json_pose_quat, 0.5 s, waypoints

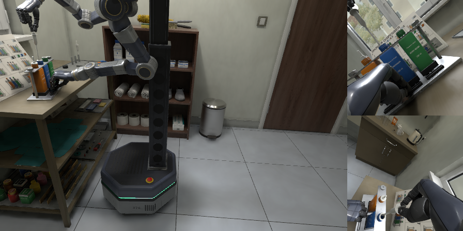R 498 46 1082, 2 6 -100, 35 94 7, 0, tips 16 36 125, 16 52 126, 7 44 67, -10 42 60, -21 40 55. L 438 51 790, 57 -2 -82, -82 2 -58, 0, tips 12 -48 121, 21 -48 125, 4 -53 127, -12 -47 121, -28 -49 110. Base. Camera -144 1173 1199, -5 -89 -45, -100 3 5
{"right": {"position": [0.498, 0.046, 1.082], "rotation": [0.006, 0.176, 0.984, 0.032], "gripper": 0.000, "thumb": [0.016, 0.036, 0.125], "index": [0.016, 0.052, 0.126], "middle": [0.007, 0.044, 0.067], "ring": [-0.010, 0.042, 0.060], "little": [-0.021, 0.040, 0.055]}, "left": {"position": [0.438, 0.051, 0.790], "rotation": [0.208, -0.665, 0.683, -0.219], "gripper": 0.000, "thumb": [0.012, -0.048, 0.121], "index": [0.021, -0.048, 0.125], "middle": [0.004, -0.053, 0.127], "ring": [-0.012, -0.047, 0.121], "little": [-0.028, -0.049, 0.110]}, "base": [0.000, 0.000, 0.000]}

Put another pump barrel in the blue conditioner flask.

{"right": {"position": [0.500, 0.046, 1.006], "rotation": [0.006, 0.179, 0.983, 0.044], "thumb": [0.016, 0.042, 0.123], "index": [0.017, 0.051, 0.124], "middle": [0.007, 0.044, 0.068], "ring": [-0.010, 0.042, 0.059]}, "left": {"position": [0.438, 0.051, 0.786], "rotation": [0.207, -0.666, 0.683, -0.216], "thumb": [0.016, -0.047, 0.122], "index": [0.021, -0.043, 0.124], "middle": [0.004, -0.047, 0.124], "ring": [-0.012, -0.047, 0.122]}}
